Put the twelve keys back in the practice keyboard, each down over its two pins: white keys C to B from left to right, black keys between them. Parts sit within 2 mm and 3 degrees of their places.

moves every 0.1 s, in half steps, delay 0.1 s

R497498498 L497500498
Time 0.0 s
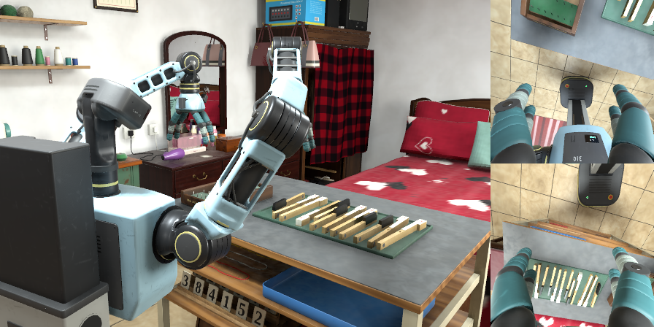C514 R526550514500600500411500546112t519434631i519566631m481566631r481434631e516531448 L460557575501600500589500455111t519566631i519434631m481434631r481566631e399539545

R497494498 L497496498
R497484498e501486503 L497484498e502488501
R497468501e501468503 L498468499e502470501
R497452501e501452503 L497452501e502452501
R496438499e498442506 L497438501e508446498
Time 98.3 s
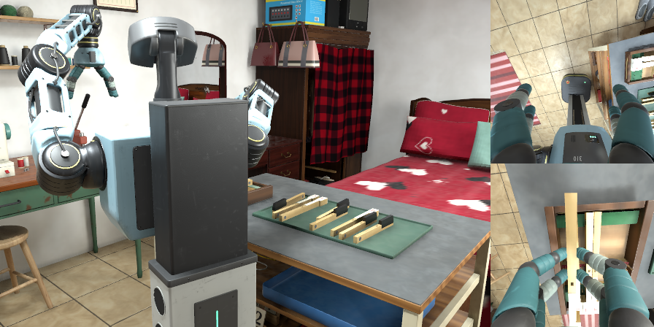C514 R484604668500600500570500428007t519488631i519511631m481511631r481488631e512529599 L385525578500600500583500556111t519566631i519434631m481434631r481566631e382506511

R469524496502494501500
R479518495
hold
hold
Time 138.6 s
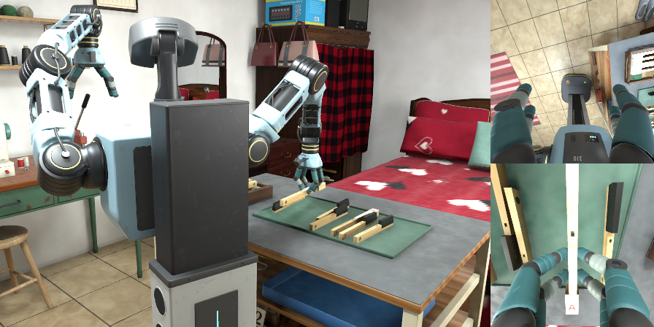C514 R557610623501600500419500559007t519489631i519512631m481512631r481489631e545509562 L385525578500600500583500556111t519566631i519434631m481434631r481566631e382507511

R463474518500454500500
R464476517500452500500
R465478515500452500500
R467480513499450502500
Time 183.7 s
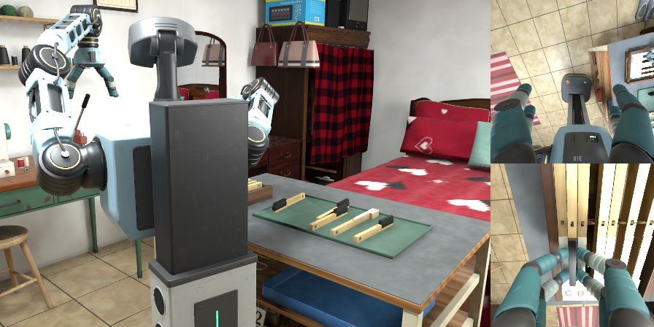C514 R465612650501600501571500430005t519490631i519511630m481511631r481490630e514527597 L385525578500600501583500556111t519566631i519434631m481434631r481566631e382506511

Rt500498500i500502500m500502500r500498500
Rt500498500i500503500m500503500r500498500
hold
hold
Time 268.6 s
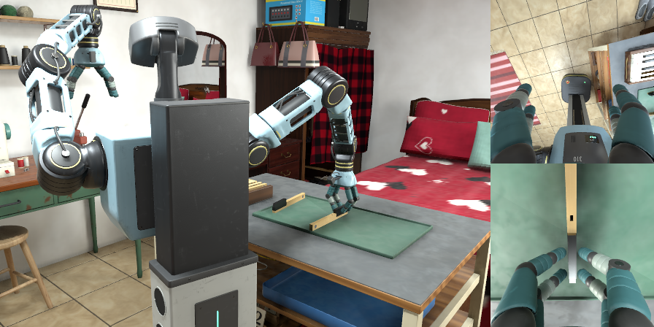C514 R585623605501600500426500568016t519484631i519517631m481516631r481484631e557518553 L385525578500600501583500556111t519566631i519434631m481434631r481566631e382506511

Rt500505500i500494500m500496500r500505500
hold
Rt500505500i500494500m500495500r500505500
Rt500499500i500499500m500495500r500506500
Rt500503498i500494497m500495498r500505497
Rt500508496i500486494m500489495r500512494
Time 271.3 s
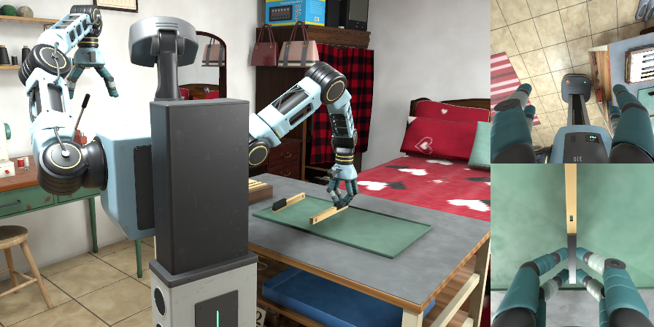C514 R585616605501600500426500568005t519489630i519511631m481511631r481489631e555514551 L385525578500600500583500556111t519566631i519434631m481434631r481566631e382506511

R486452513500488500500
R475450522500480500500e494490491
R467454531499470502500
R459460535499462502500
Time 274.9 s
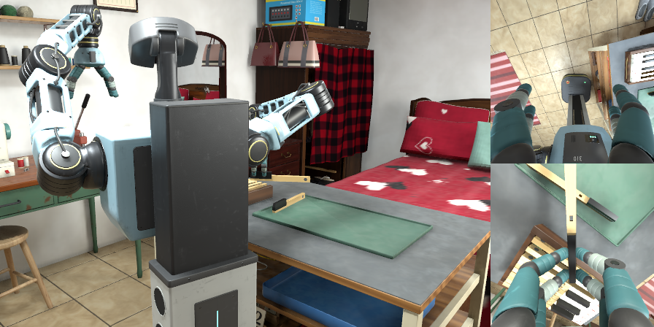C514 R512600638500600500497500400005t519489630i519511631m481511630r481489631e553529575 L385525578500600501583500556111t519566631i519434631m481434631r481566631e382506511

R445498496502452501500
R445496491500452500500
R445498489499452502500
R444498486499452502500
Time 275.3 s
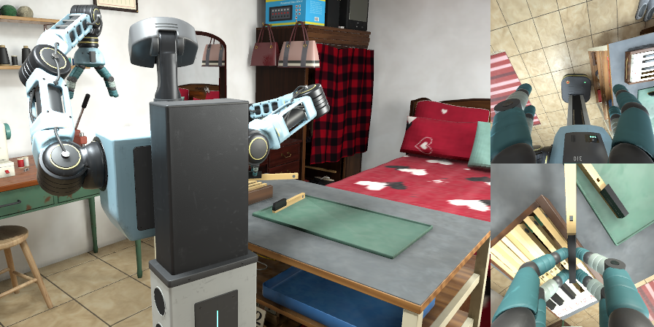C514 R503600637500600500525500403005t519489630i519510631m481511630r481489631e550531579 L385525578500600501583500556111t519566631i519434631m481434631r481566631e382506511

R444500486500452500500
R444500483502452501500
R443500480502452501500
R443500477502456501500
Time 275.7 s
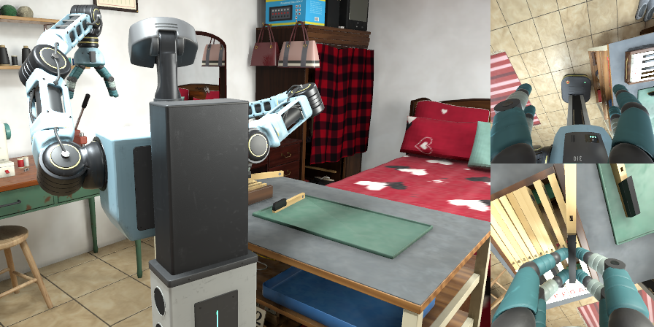C514 R494601635500600500551500414005t519489630i519510631m481511630r481489631e547530582 L385525578500600501583500556111t519566631i519434631m481434631r481566631e382506511

R444502479500460500500
R449510479500466500500
R454520483499474502500
R466526486501482503500
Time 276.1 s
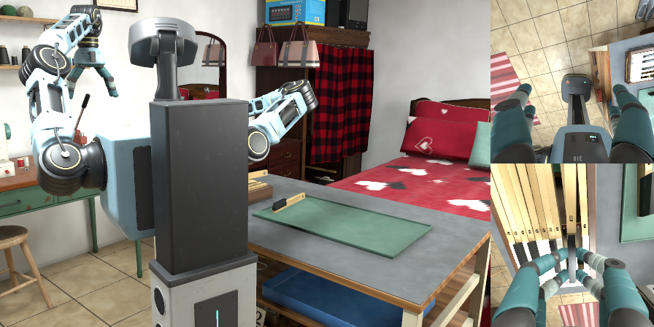C514 R486602632500600500566499425005t519489630i519510631m481511630r481489631e543528584 L385525578500600501583500556111t519566631i519434631m481434631r481566631e382506511

R478528490
R488518492
R496510495500498500500
hold
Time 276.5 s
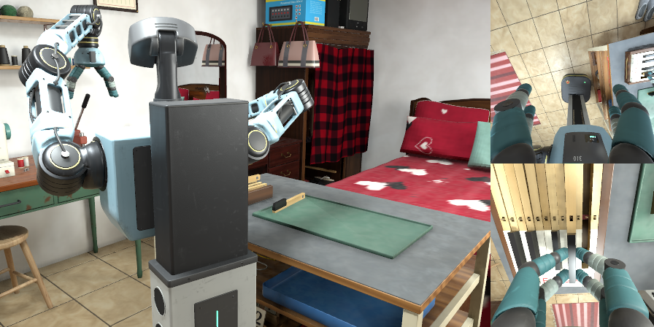C514 R482606631499600500571500429005t519489630i519510631m481511630r481489631e540528586 L385525578500600500583500556111t519566631i519434631m481434631r481566631e382506511

hold
R499498497
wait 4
R499498497503500499500
hold
R498500499
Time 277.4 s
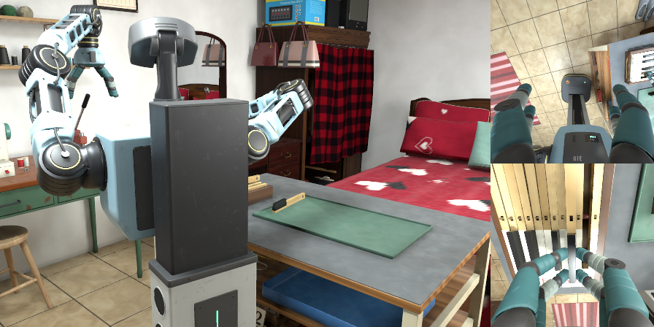C514 R482607631500600500571500429005t519489630i519510631m481511630r481489631e540527586 L385525578500600500583500556111t519566631i519434631m481434631r481566631e382506511

R497502498501500498500
hold
R499502497502500497500
hold
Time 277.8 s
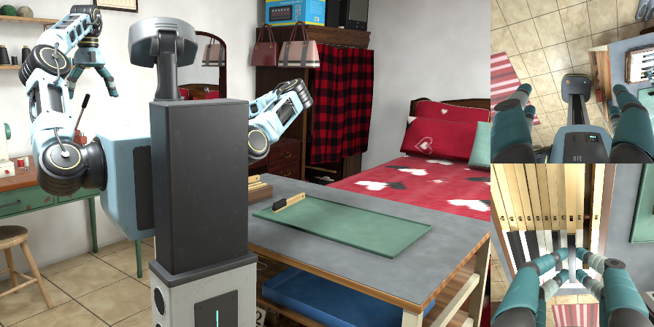C514 R482607631500600500571500429005t519489630i519510631m481511630r481489631e539527587 L385525578500600500583500556111t519566631i519434631m481434631r481566631e382506511

R499500497
hold
hold
hold
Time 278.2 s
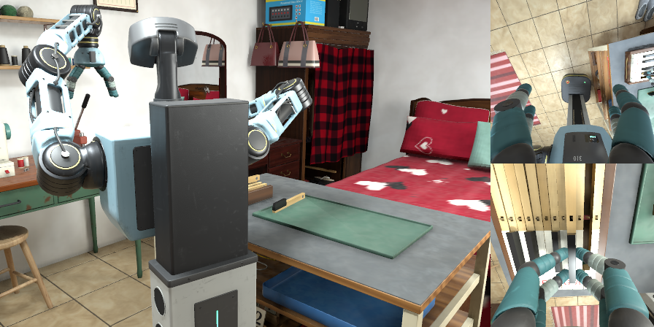C514 R482607631501600501571500429005t519489630i519510631m481511630r481489631e539527587 L385525578500600501583500556111t519566631i519434631m481434631r481566631e382506511

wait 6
R501498498
R502500497
hold
R502502497
hold
R499504497
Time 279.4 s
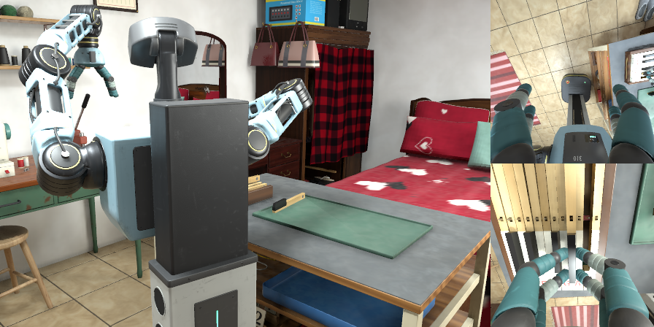C514 R482608631501600501571500429005t519489630i519510631m481511630r481489631e539527587 L385525578500600501583500556111t519566631i519434631m481434631r481566631e382506511

R499504497
R499506497
R499506497
R499506497t500510497m500482490r500519491
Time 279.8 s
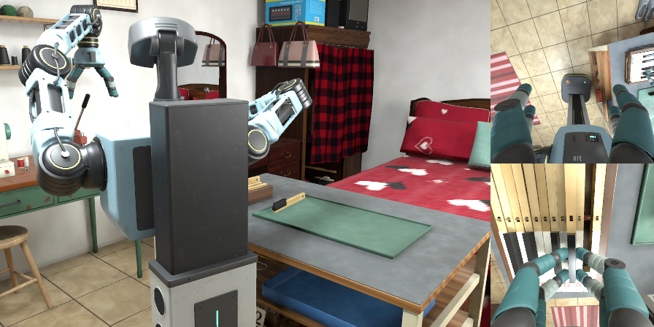C514 R482609631501600501571500429005t519489630i519510631m481511630r481489631e539527587 L385525578500600501583500556111t519566631i519434631m481434631r481566631e382506511

R499504497
R501504498
R501504498
R501506498
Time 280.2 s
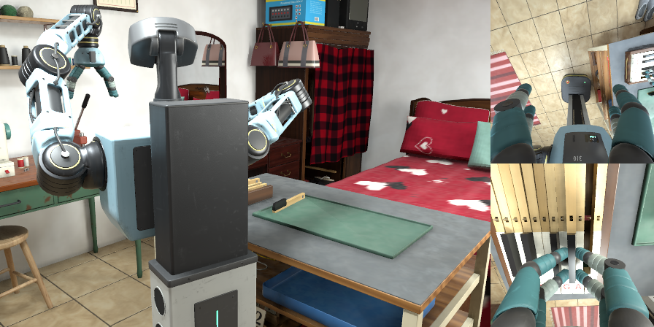C514 R482610631501600501571500429005t519489631i519510631m481510630r481489631e538528587 L385525578500600500583500556111t519566631i519434631m481434631r481566631e382506511

R499506497
R499506497
R499506497
R499506497
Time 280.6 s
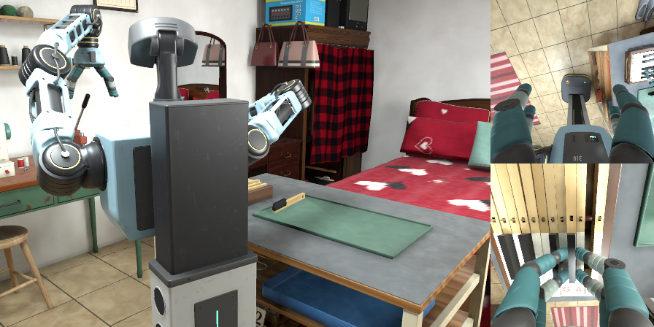C514 R482612631501600501571500429005t519489631i519510631m481510630r481489631e538528588 L385525578500600501583500556111t519566631i519434631m481434631r481566631e382506511

R499504497
R499504497
hold
hold
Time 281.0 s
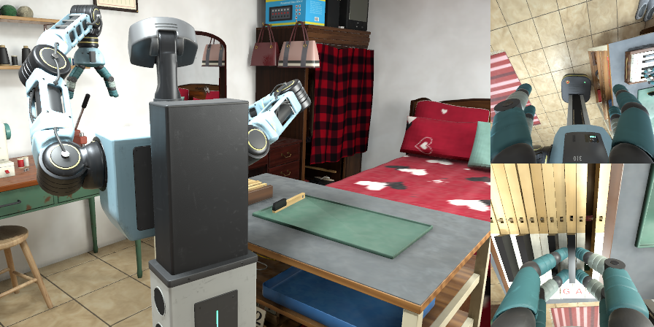C514 R482613631501600501571500429005t519489631i519510631m481510630r481489631e538528588 L385525578500600501583500556111t519566631i519434631m481434631r481566631e382506511

hold
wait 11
R498500496
Rt500511495m500483491
hold
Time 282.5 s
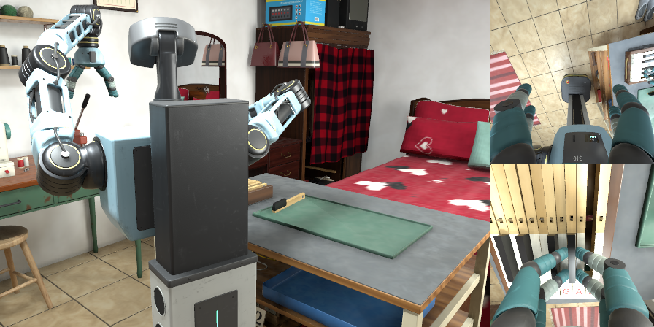C514 R482613631501600501571500429005t519489631i519510631m481510630r481489631e538528588 L385525578500600501583500556111t519566631i519434631m481434631r481566631e382506511

R498498496
hold
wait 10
Rt500505498i500491496m500491496r500509496
Rt500499500i500499500m500501500r500499500
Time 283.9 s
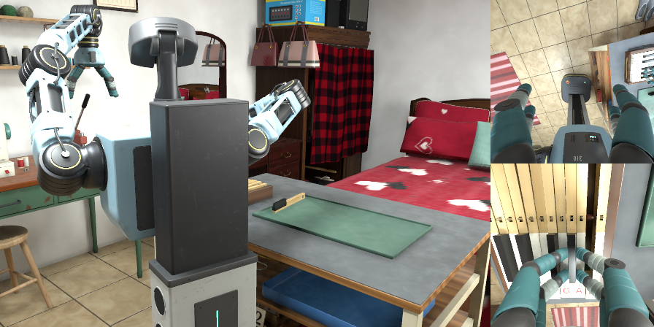C514 R482613631501600501571500429005t519489631i519510631m481511630r481490631e538528588 L385525578500600500583500556111t519566631i519434631m481434631r481566631e382506511

Rt500498500i500502500m500502500r500498500
hold
hold
R499498497
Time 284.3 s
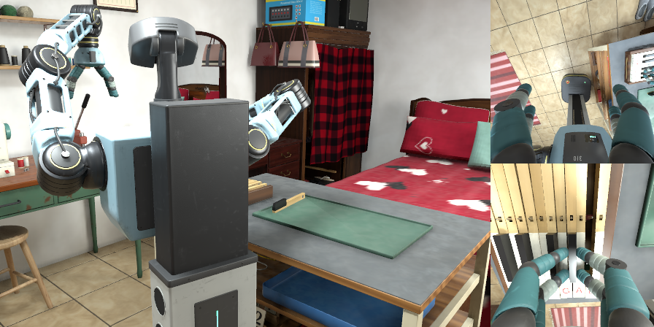C514 R482613631501600501571500429009t519488631i519513631m481513630r481488631e538528588 L385525578500600501583500556111t519566631i519434631m481434631r481566631e382506511

R499496497t500498500i500500499m500500499r500498500
R499492497
R499486497499500502500t500496500i500502500m500502500r500496500
R499482497t500496500m500501500
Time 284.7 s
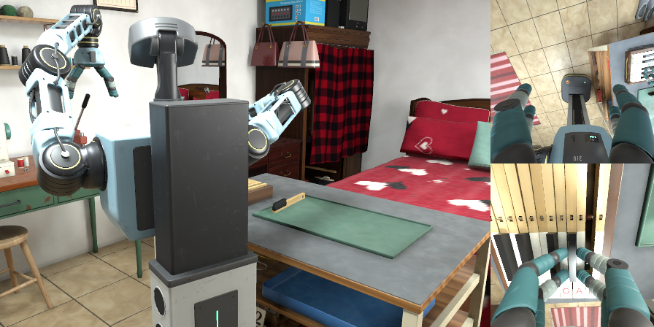C514 R481612631501600501571500429010t519487630i519513630m481514630r481487630e538528588 L385525578500600500583500556111t519566631i519434631m481434631r481566631e382506511

R501478498m500500501r500498500
R501478498t500499500m500499500
R501478498t500501500i500501500
R501484496i500501500m500501500
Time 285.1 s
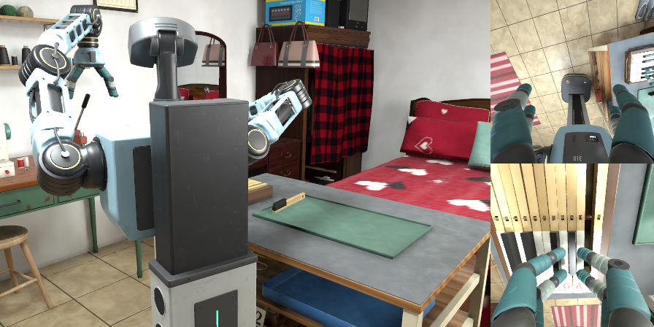C514 R482609631500600500571500429015t519483630i519515631m481514630r481484630e539528587 L385525578500600500583500556111t519566631i519434631m481434631r481566631e382506511

R501488496t500500501m500502501
Ri500501500r500499500
Rr500499501
hold
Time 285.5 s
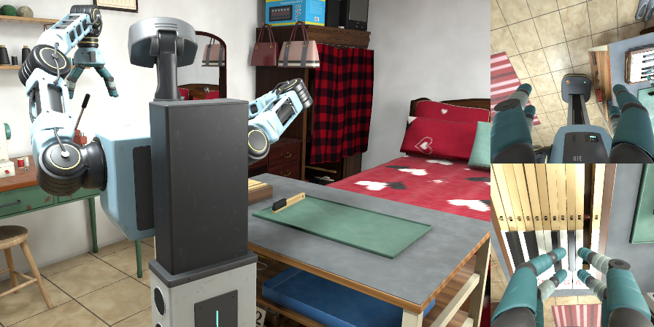C514 R482607631501600500571500429016t519484631i519516631m481515631r481484630e539527587 L385525578500600501583500556111t519566631i519434631m481434631r481566631e382506511

Rm500501500
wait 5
R513482499499498502500
R528466502
R561460506500496500500
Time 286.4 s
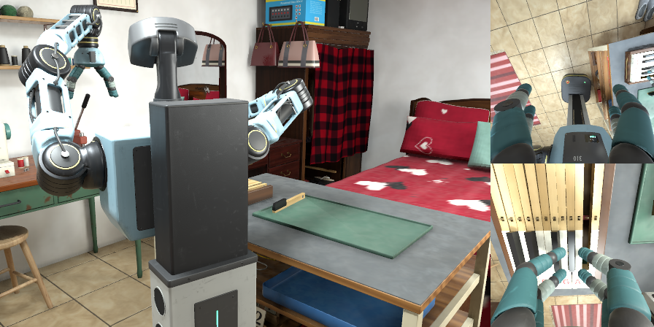C514 R483605631500600500571500430016t519483631i519516631m481516631r481483631e541528586 L385525578500600500583500556111t519566631i519434631m481434631r481566631e382506511

R590468506501494498500
R612480500501492498500
R617490489498490499500
R615498475498488499500e555500431
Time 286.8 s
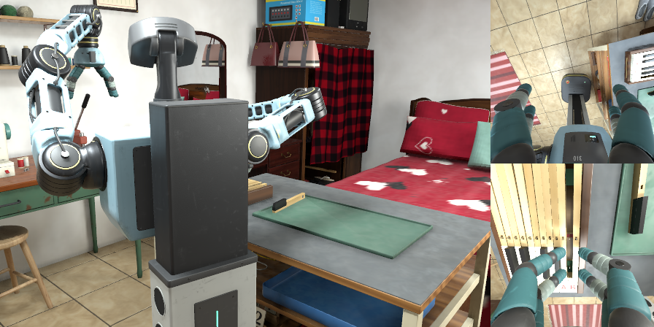C514 R499601632499600501574501432016t519483631i519516631m481516631r481483631e553535578 L385525578500600500583500556111t519566631i519434631m481434631r481566631e382506511

R615504463499488497500
R612514451499490497500
R607526443499492497500
R599544442499492497500
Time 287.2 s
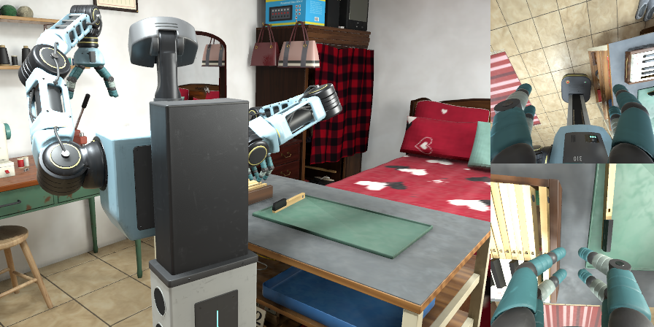C514 R517603626499600500578501437016t519483631i519516631m481516631r481483631e559527564 L385525578500600500583500556111t519566631i519434631m481434631r481566631e382506511

R590560448499494497500
R568566457
R547560467498496499500
R525540478
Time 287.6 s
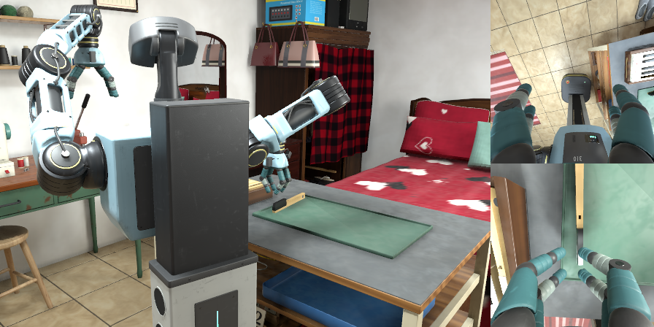C514 R530614619500600500580500440016t519483631i519516631m481516631r481483631e560524557 L385525578500600500583500556111t519566631i519434631m481434631r481566631e382506511

hold
hold
R501500496
hold
hold
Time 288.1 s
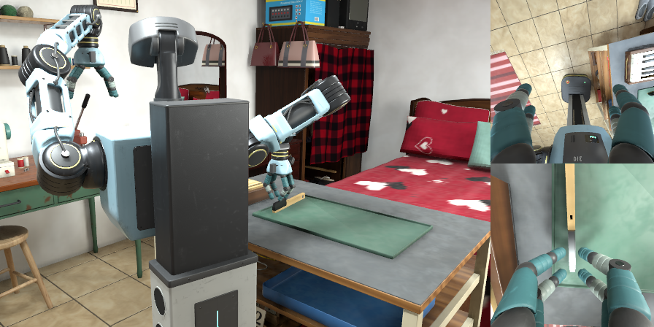C514 R531616617500600500580500440016t519483631i519516631m481516631r481483631e560524557 L385525578500600501583500556111t519566631i519434631m481434631r481566631e382506511

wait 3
R498500499
R499504502
R499510502500498500500
R499514502
R498520499
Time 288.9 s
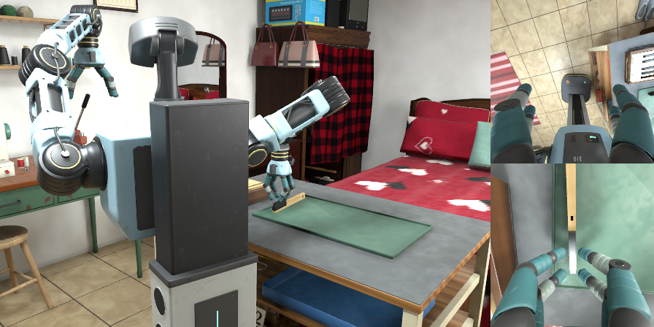C514 R531617618500600499581500441016t519483631i519516631m481516631r481483631e560525557 L385525578500600501583500556111t519566631i519434631m481434631r481566631e382506511

R499522497
R499522497
R499518497
R500512500
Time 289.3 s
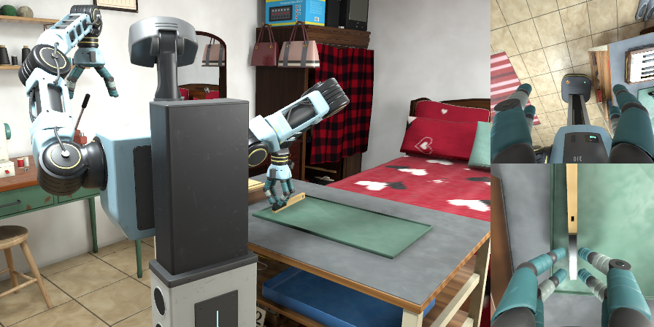C514 R531622618500600499581500441016t519483631i519516631m481516631r481483631e560526559 L385525578500600501583500556111t519566631i519434631m481434631r481566631e382506511

R500508500
hold
hold
hold
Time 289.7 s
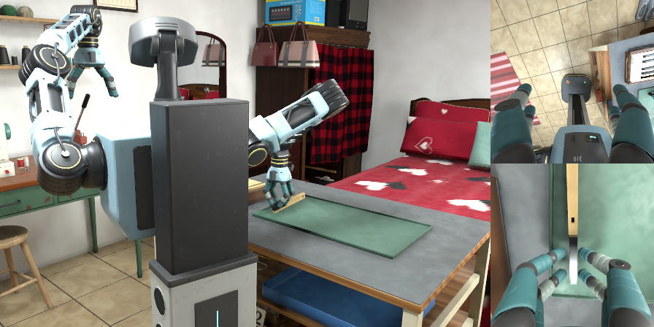C514 R531623618500600499581500441016t519483631i519516631m481516631r481483631e560527560 L385525578500600501583500556111t519566631i519434631m481434631r481566631e382506511

Rt500506499i500496500m500496500r500506499
hold
Rt500505500i500496500m500496500r500505500
Rt500504500i500495500m500496500r500505500
Rt500501499i500497499m500497499r500502499
Rt500506497i500490496m500490496r500509496
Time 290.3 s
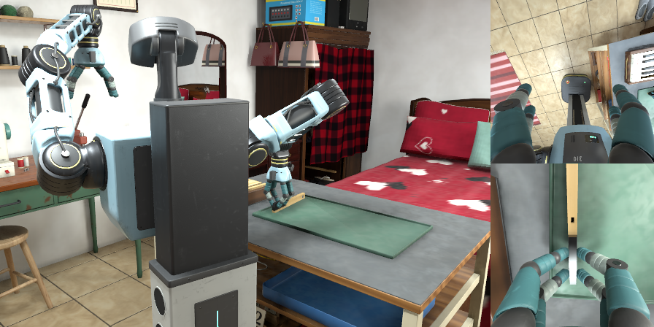C514 R531623618500600500581500441008t519489631i519513632m481513631r481489631e560527560 L385525578500600501583500556111t519566631i519434631m481434631r481566631e382506511

Rt500510495i500483492m500483492r500516492
Rt500512495i500481491m500482491r500518491
Rt500511495i500482491
Rm500483492
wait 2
R499496497
R499494497
R498490496
R498486496
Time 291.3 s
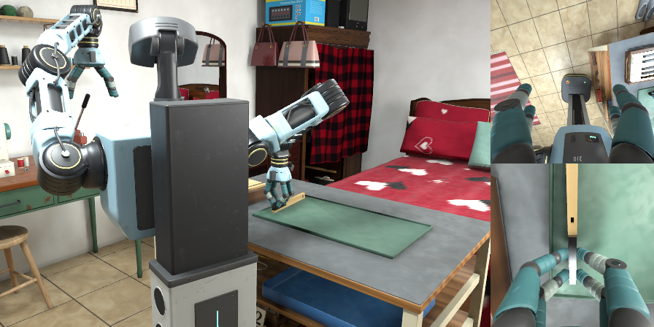C514 R531623618500600499581500441005t519490630i519511631m481511630r481490630e560527560 L385525578500600500583500556111t519566631i519434631m481434631r481566631e382506511

R498480496
R498476496
R499472497
R499468497
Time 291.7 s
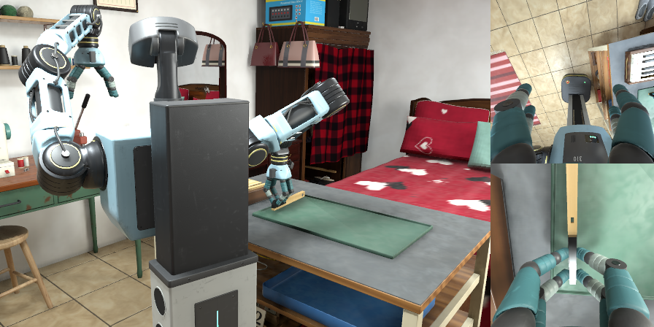C514 R531620618500600500581500441005t519490630i519511631m481511630r481490630e560525558 L385525578500600500583500556111t519566631i519434631m481434631r481566631e382506511

R498458499
R493442500
R479426510501502498500
R461416522500504500500
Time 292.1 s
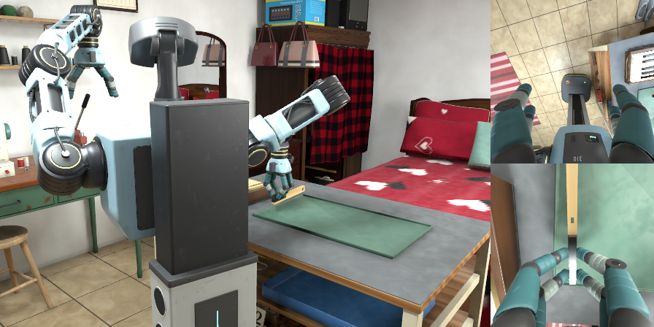C514 R531614618500600500581500441005t519490630i519511631m481511630r481490630e560524556 L385525578500600500583500556111t519566631i519434631m481434631r481566631e382506511

R437426535500506500500
R418446541500508500500
R400470540500510500500
R388486535502512501500
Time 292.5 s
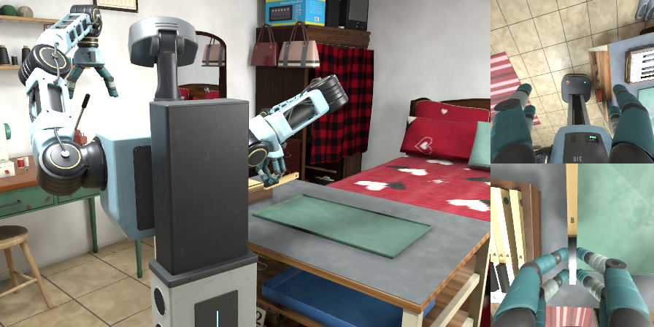C514 R520601624501600499579499438005t519490630i519511631m481511630r481490630e558526563 L385525578500600501583500556111t519566631i519434631m481434631r481566631e382506511

R382494523502512501500
R380498512502510501500
R381500500502510501500
R388504493501510503500
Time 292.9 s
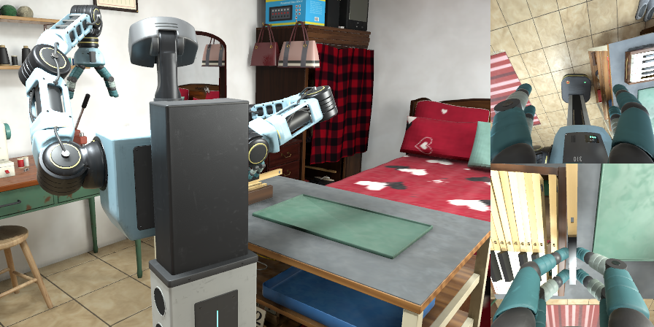C514 R501600628501600499575499434005t519490630i519511630m481511630r481490630e554535577 L385525578500600501583500556111t519566631i519434631m481434631r481566631e382506511

R413524489501508503500
R440540488
R468538490
R487522494
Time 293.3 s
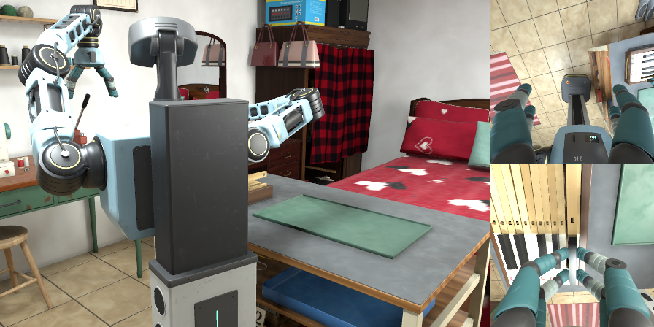C514 R487604627501600499572499431005t519490630i519511630m481511630r481490630e547533583 L385525578500600501583500556111t519566631i519434631m481434631r481566631e382506511

hold
hold
hold
hold
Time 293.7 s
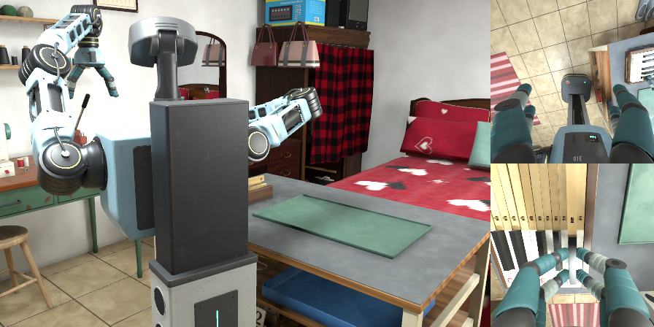C514 R487606627500600499572500431005t519490630i519511630m481511630r481490630e547533583 L385525578500600501583500556111t519566631i519434631m481434631r481566631e382506511

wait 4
R502500497
R502500497503502499500
R503502499
R503502499
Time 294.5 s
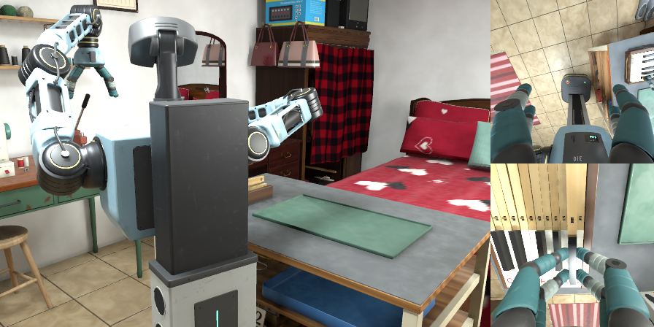C514 R487607627500600500572500431005t519490630i519511630m481511630r481490630e547533583 L385525578500600500583500556111t519566631i519434631m481434631r481566631e382506511

R503502499501500498500
R501502498
R500502500
hold
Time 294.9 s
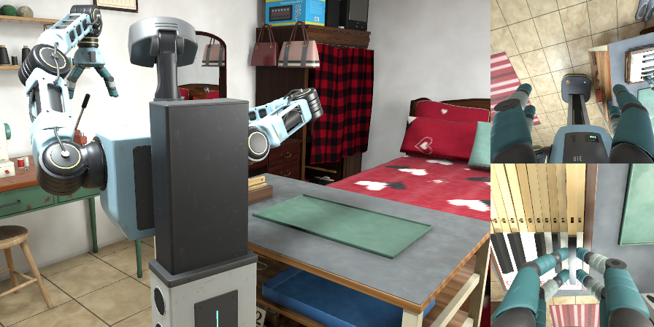C514 R487607627500600500572500430005t519490630i519511630m481511630r481490630e547534583 L385525578500600500583500556111t519566631i519434631m481434631r481566631e382506511

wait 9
R499498497
R499498494
R499498494501500498500
hold
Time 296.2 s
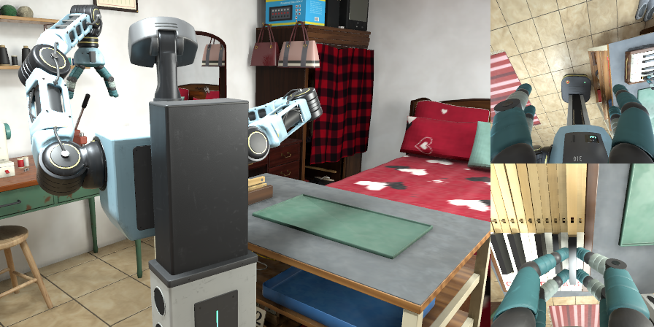C514 R487608627501600500572500430005t519490630i519511630m481511630r481490630e547533584 L385525578500600500583500556111t519566631i519434631m481434631r481566631e382506511

R498498496
R498500496
R499502497
R499504497
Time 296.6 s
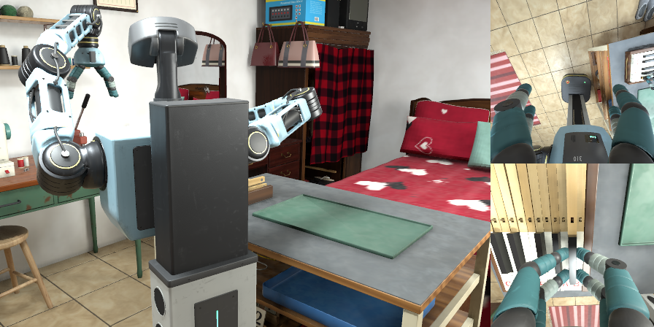C514 R487608627501600500572500430005t519490630i519511630m481511630r481490630e547533584 L385525578500600500583500556111t519566631i519434631m481434631r481566631e382506511

hold
R501502496
R501502496503500499500
R502504497
